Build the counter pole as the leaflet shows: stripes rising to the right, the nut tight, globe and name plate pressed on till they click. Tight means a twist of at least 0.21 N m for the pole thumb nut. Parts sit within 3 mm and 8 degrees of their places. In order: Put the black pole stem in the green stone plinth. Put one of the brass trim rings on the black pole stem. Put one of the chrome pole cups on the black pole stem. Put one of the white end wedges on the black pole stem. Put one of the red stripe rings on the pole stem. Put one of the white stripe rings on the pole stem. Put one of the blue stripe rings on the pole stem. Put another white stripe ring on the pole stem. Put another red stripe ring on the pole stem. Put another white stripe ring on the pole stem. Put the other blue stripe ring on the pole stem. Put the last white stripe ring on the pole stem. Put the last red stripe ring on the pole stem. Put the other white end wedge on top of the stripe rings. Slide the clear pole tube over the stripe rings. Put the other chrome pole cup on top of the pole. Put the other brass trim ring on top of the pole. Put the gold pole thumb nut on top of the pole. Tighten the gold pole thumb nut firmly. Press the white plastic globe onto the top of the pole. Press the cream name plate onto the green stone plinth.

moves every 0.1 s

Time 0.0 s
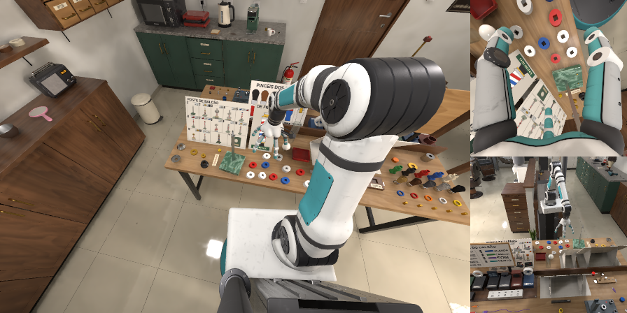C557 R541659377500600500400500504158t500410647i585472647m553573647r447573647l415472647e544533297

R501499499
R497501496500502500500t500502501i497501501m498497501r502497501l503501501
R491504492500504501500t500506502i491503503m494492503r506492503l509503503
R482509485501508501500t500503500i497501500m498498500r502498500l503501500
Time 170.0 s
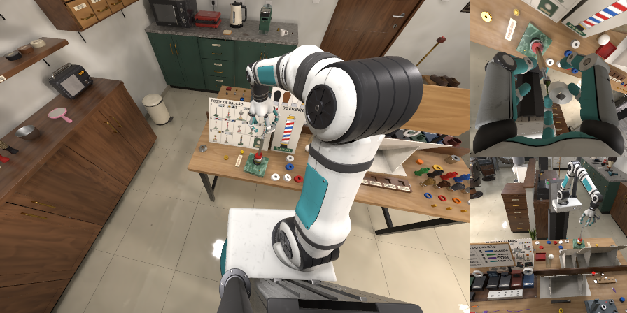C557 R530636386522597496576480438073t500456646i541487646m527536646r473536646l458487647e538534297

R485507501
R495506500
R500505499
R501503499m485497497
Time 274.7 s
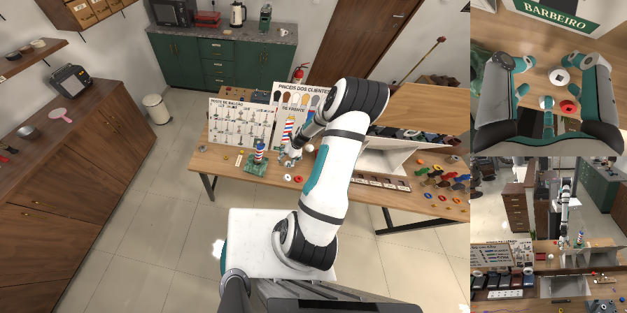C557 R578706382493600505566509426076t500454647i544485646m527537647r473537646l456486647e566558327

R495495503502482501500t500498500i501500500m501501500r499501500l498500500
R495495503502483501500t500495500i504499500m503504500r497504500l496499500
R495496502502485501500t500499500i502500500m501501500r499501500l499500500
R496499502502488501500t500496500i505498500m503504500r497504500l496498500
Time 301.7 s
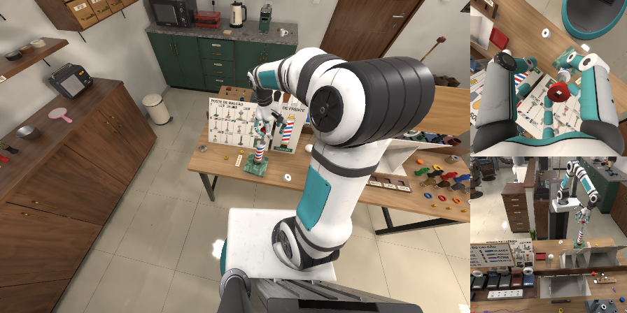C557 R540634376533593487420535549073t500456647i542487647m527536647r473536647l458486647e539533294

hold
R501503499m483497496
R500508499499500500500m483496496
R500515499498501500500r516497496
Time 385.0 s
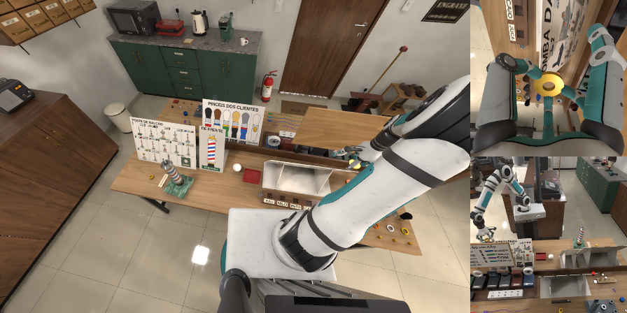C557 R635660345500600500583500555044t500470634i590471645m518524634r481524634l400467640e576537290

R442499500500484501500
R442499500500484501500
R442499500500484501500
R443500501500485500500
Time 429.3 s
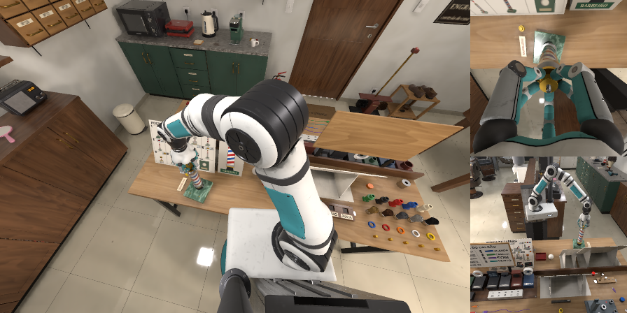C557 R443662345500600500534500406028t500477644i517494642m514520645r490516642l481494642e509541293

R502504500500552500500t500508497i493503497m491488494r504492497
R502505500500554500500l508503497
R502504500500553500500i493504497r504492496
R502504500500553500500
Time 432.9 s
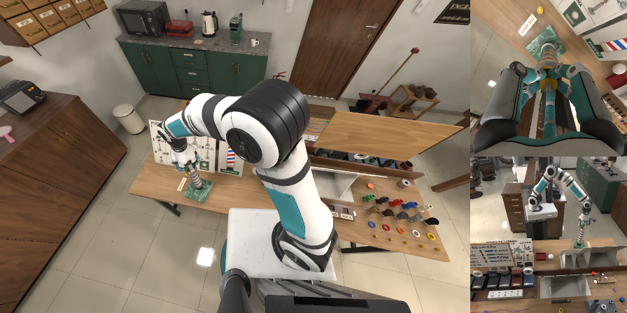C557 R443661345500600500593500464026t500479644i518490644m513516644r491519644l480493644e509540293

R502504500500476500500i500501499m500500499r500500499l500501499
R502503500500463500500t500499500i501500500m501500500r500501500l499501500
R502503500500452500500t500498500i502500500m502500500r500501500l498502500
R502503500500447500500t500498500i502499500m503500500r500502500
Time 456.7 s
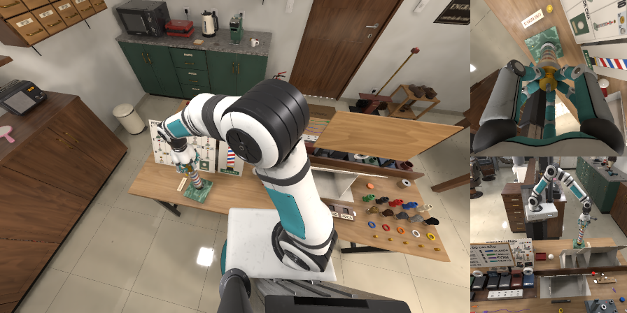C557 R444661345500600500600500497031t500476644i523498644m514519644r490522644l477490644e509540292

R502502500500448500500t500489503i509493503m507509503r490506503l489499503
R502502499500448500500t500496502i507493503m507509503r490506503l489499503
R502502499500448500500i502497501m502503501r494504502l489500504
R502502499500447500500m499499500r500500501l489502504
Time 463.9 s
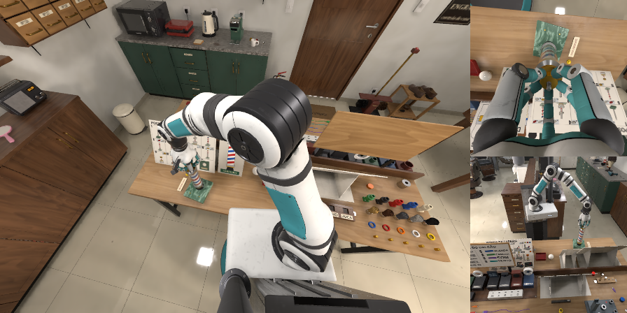C557 R444661345500600500453500588025t500479646i520493646m511517646r489516646l481494645e510540292

R502499499500514500500
R502499499501523500500
R501499499501528500500i472512481r516475481l525505484
R501499499500526500500i473515481m480476480r513474481l525502484
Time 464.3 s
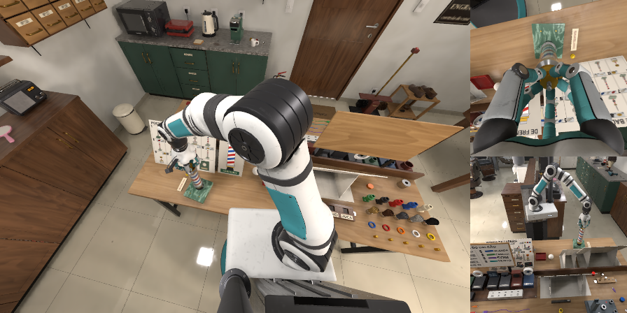C557 R444661345500600500480500598025t500479646i519489646m515515646r492518646l481498645e510540292

R501499499500520500500i474517481m478478480l526499485
R501499499500511500500t500520488i476518482m478479481r510473482l526498485
hold
Ri476519482m478479481l526497485
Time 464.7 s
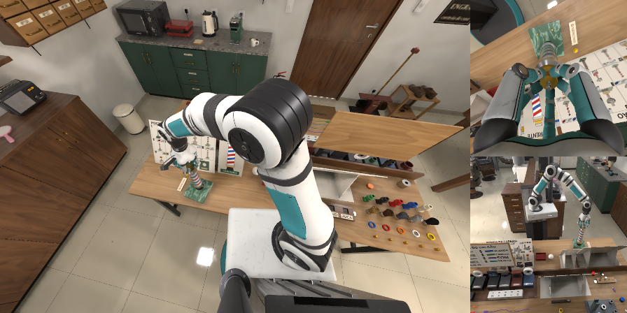C557 R444661344499600500499500600024t500479646i519490646m514515646r491517646l480497645e510540292

hold
Rt500521488i475519481m478478480r511473481l527497484
hold
R502500499500502500500
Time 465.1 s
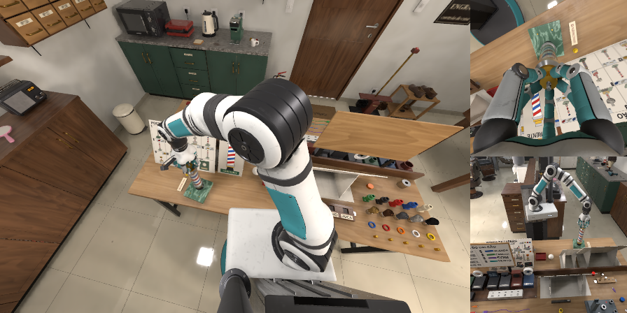C557 R444661345499600500498500600024t500479646i519492646m513516646r490516646l480495645e510540292

R502500499500511500500
R502500499500521500500i476519481m479478481r512474482l527498484
R502500499500526499500
R502500499500525499500
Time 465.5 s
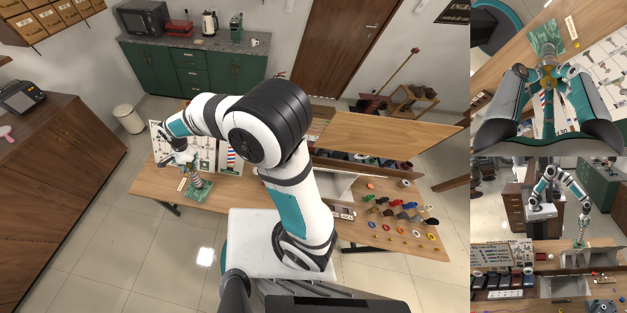C557 R444661345500600500522500597024t500479646i519492646m512516646r489516646l480495645e510540292

R502500499500516500500
R502500499500507500500i476519481m480478481r511473482l527497484
hold
hold
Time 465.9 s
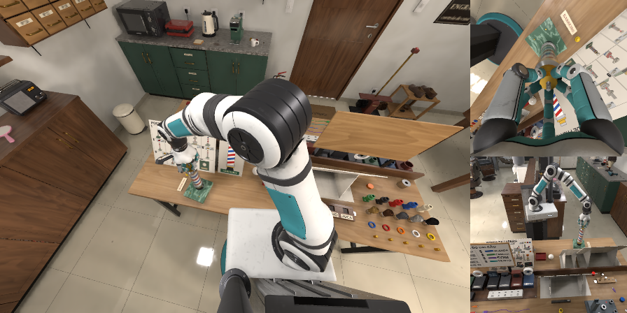C557 R444661345500600500536500593024t500479646i520493646m511516646r489516646l480494645e510540292

hold
R502500499500506500500m482478482
R502500499500512500500
R502500499500514500500
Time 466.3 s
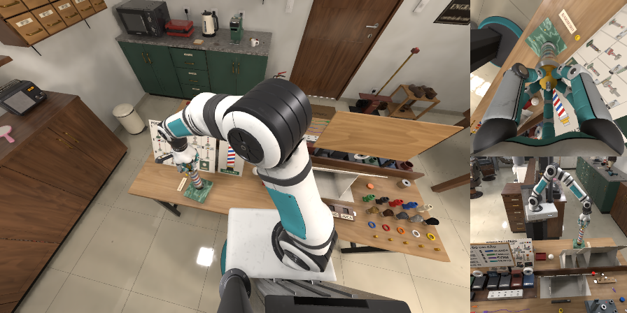C557 R444661345500600500543500590024t500479646i520494646m511517646r488516646l480494645e510540292

R502500499500513500500
R502500499500509500500
hold
hold
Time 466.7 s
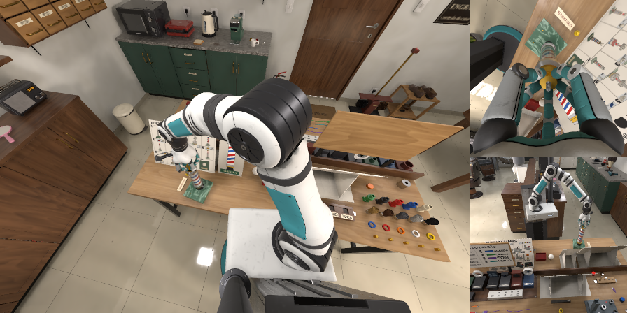C557 R444661345500600500553501585024t500479646i520494646m511517646r488516646l480494645e510540292

Rt500516491i480510487m487483487r511481487l520502489
R502499499t500506498i493505497m495494497r503493497l508499497
Rt500499500i500501500m500501500r499500500l500499500
Ri501501500r499500500l500499500
Rt500500499m500501499l500499499
Rt500500499i501501499r499500499l500499499
hold
R501498499t500496500i504500499m502503500r497504500l496498500
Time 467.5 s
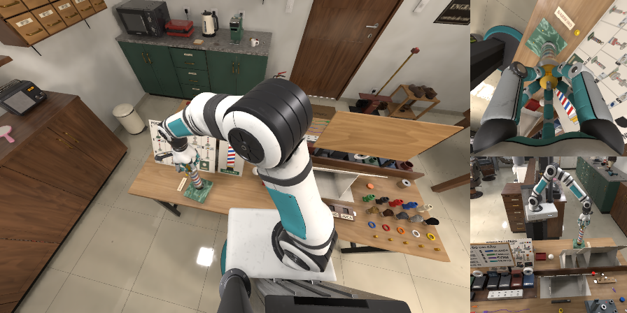C557 R444661344500600500554500584029t500476646i523492646m513519646r487517646l478493645e510540292

Rt500497500i502501500r498503500l497499501
Rt500495500i505499500m504506500r496505500l494498501
R501498499t500493500i507498500m505507500r495507500l492497501
Ri506498500m505505500
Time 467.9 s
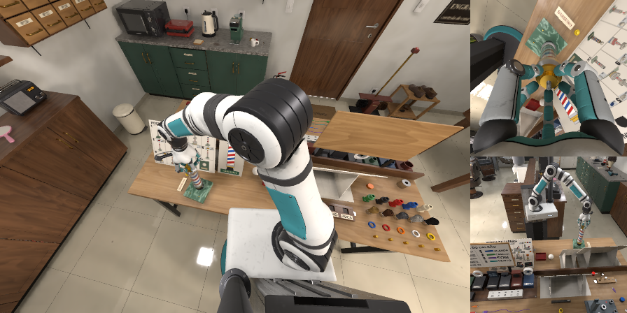C557 R444661344500600500554500584041t500471646i527492646m516524646r483522646l473491646e510540292

Rl496499500
Rt500499500
hold
hold
R501493499
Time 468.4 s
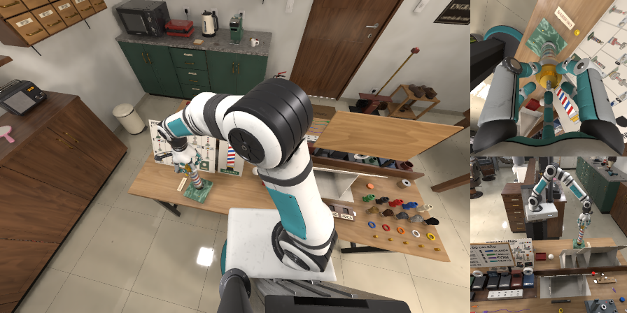C557 R444660344500600500554500584050t500467646i531490646m519526646r481526646l469490646e510540292

R502486499m500501500l499499500
R509480501i501499500
R519479504501499500500t500499500i502499500m501502500r499502500
R533485508l499500500
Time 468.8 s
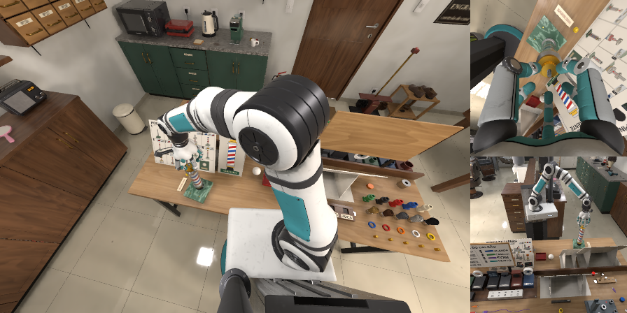C557 R448653345500600500553500585050t500467646i532490646m520527646r480527646l468489646e515537289

R543494511500499500500t500498500i502499500l498500500
R549502513t500498500m501501500
R550506513500498499500t500498500i502499500m501501500r499502500l498499500
R548514513t500498500m501502500l498499500
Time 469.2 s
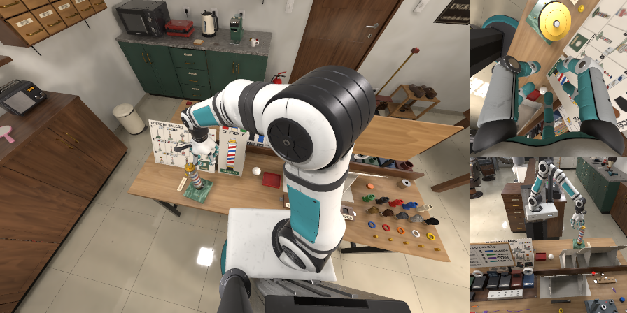C557 R467654351500600500551500586055t500464646i534489646m521529646r479528646l466489646e524533288

R545522512500499500500t500498500i502499500m501502500r498502500
R543529511500499500500t500498500m501502500l498499500
R542532510500498500500t500498500i502499500m502502500r499502500
R541533510t500498500i502500500r499502500l498499500
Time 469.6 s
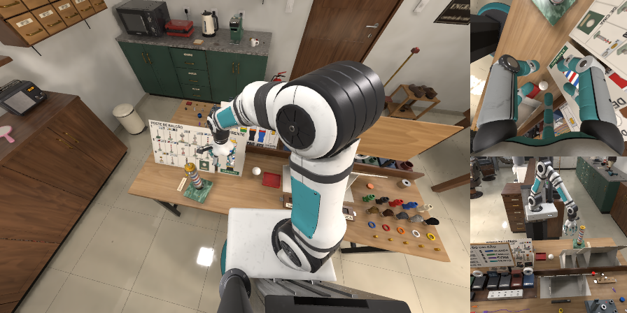C557 R485665356499600499549501587060t500462646i536488646m522531646r478530646l464488646e527534293

R540533510501499499500t500498500i502500500l498499500
R540533510501498499500i502500500m501501500r499501500
R540534510t500498500i502499500m501502500r499502500l498500500
R541534510500499500500l498500500
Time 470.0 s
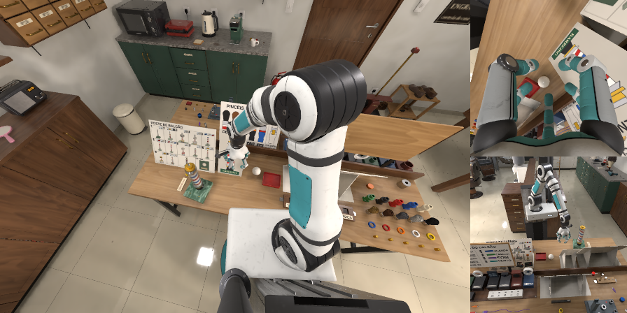C557 R502680361500600500548501588064t500460647i538488646m523532646r477532646l462487646e528538302

R542532510501499500500t500498500i502499500m501502500r499502500
R542532511501498500500m501501500r499501500l498499500
R541532510t500498500i502499500m501501500r498501500l498499500
R539532510501499499500m501501500
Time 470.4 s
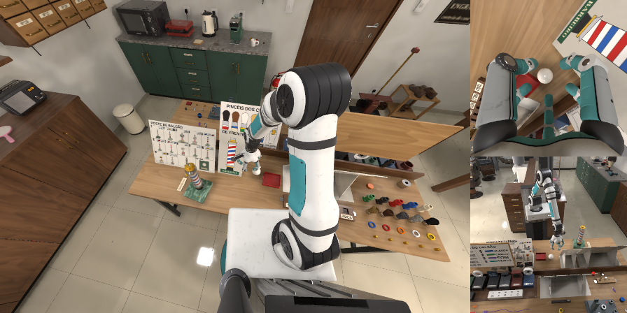C557 R520695366499600499546501589068t500458647i540487646m524534646r476534646l460487646e533545315

R537531509501499499500m501501500r499501500
R529527506t500499500i501500500l499500500
R520522503500499500500
R510514501
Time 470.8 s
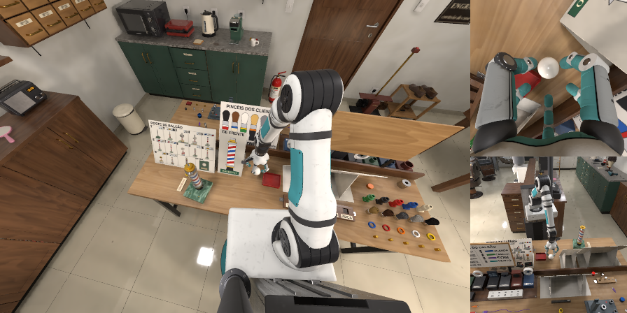C557 R532707369499600500544501590070t500457647i541487646m525535646r475535646l459487646e538553324

R504507500
hold
hold
R501499499
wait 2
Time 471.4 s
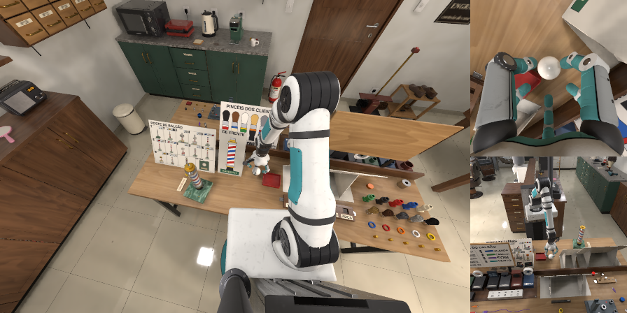C557 R533709369500600500544500590070t500456647i541487646m525535646r475535646l459487646e538554326

R500504499
R500509499
R500515499
R500518500
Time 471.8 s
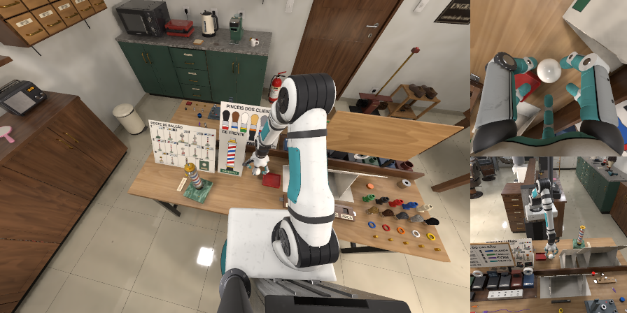C557 R532713369500600500544500590070t500456647i541487646m525535646r475535646l459487646e538557328

R500519499
R501518499
R501513499
R501508499
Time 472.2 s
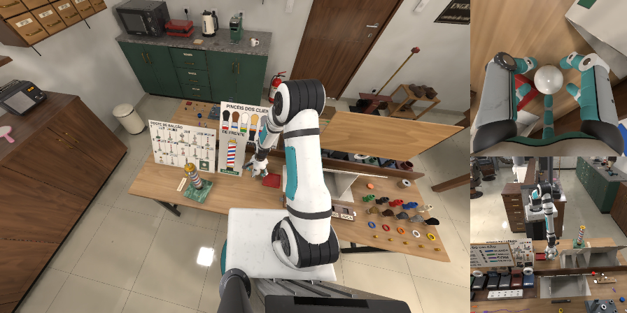C557 R532721369500600500544501590070t500456647i541487646m525535646r475535646l459487646e537563333

R501503499
hold
hold
Rt500502500i499500500m499499500r501499500l501500500
Rt500505500i496501500m498497500r502497500l504501500
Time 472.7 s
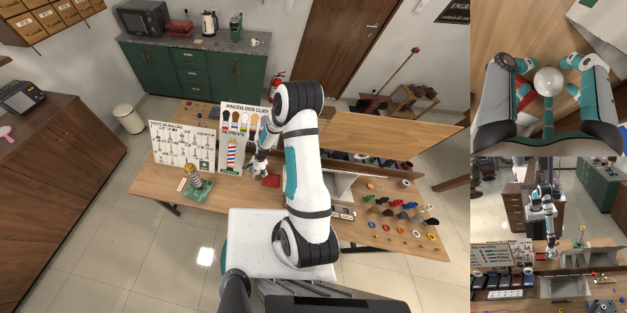C557 R532722369500600500544500590069t500457647i541487646m525535646r475534646l459487646e537563334

Rt500508498i490503497m494491497r507491497l510503497
Rt500501500i500500501m500499500r501500500l501500500
Rt500501501i499500501m499499501r501499501l501500501
Rt500502501i498501502m499499502r501499502l502501502
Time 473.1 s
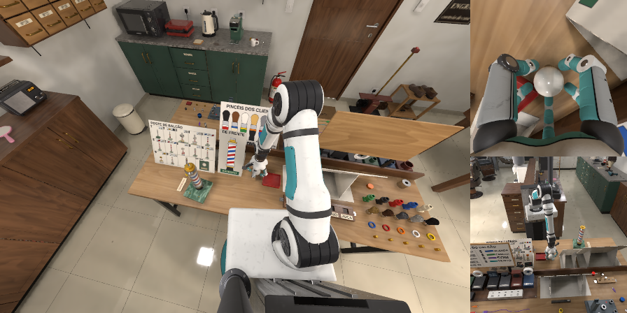C557 R532721369500600500544500590061t500461647i537488647m523531646r478531646l463488646e537563334

Rt500504500
Rt500503499i496502499m497497499r502497499l504501499
Rt500511497i486505495m491488495r508488495l513504495
Rt500503500i497501500m498497500r502497500l503501500
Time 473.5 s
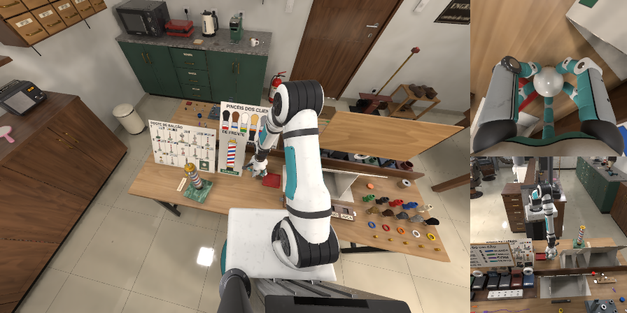C557 R532722369500600500544500590048t500468646i531490646m519526646r481526645l469490645e537563334

Rt500499501i500500501m500500501r499500501l499500501
Rt500510496i485505494m491487494r509488494l515505494
Rt500522489i469510483m482474483r519475483l530510483
Rt500527485i464512476m478469476r523470476l536512476
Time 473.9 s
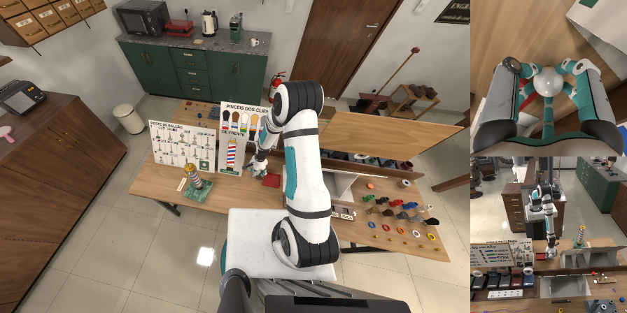C557 R532722369500600500544500590046t500469645i530491646m518525646r482525645l470490645e537563334

Rt500525487i466511478m479471478r521471479l534511479
Rt500524487r521472479
Rt500525487i465511478m479471478r521471479l534511479
Ri465511477m479470477r522471478l534511478
Rl535512478
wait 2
R501498499
R501495499
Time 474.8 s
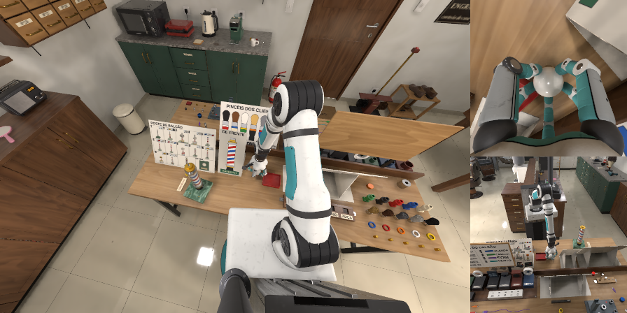C557 R532721369500600500544500590045t500469645i529491645m518525645r482525645l471490645e537563333

R501491499
R500488499
R500487499
R501487499
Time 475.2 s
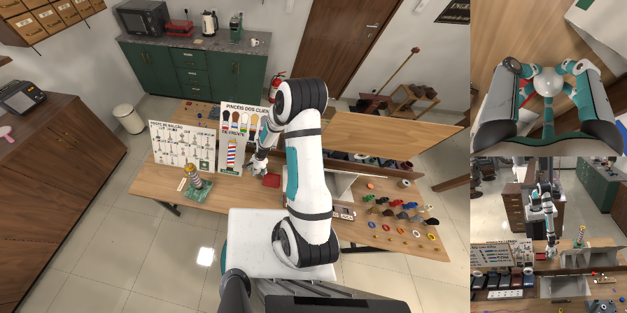C557 R532717369500600500544500590045t500469645i529491645m518525645r482525645l471490645e537560331

hold
hold
R501499499
hold
hold
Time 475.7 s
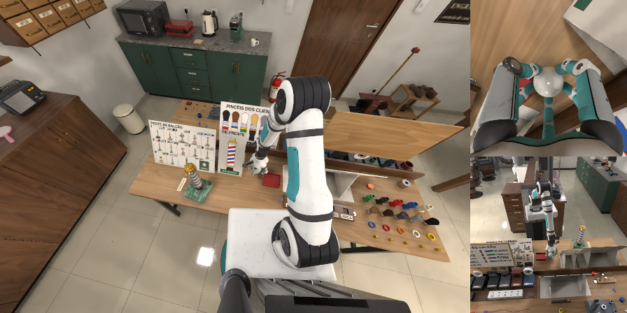C557 R532715369500600500544500590045t500469645i529491645m518525645r482525645l471490645e538559330

hold
R497493498501499500500
R491486497501498500500
R481476494500497500500
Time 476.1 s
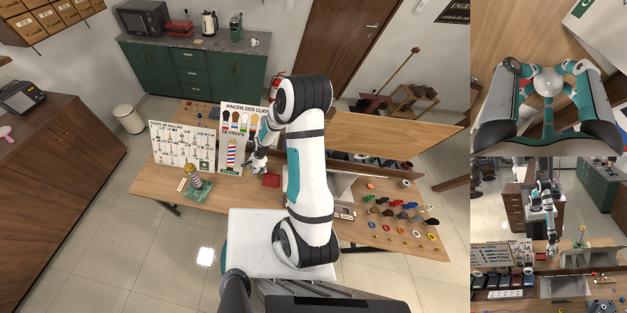C557 R529712368500600501542500591045t500469645i529491645m518525645r482525645l471490645e536556328

R473468492500496500500
R466463490500495500500
R462461488500495500500
R461461487499495500500
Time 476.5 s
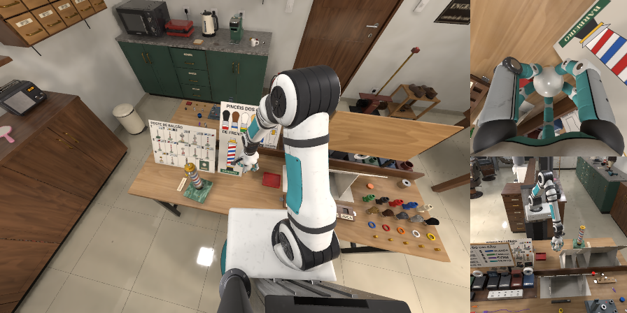C557 R514696364500600501536499593045t500469645i529491645m518525645r482525645l471490645e530546316

R461462487499494501500
R461462488500494501500
R462461488500494500500t500524487i465510477r522472479l534511479
R461461488499494500500
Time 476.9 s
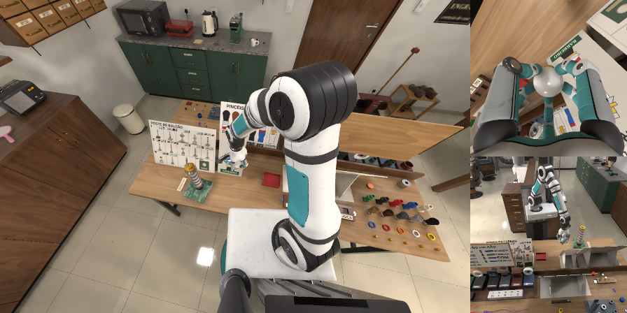C557 R497680359501600501527499596045t500469645i529491645m518525645r482525645l471490645e527539303

R460461489499495501500
R461462489500495501500
R461461489500494501500
R461462488499494500500
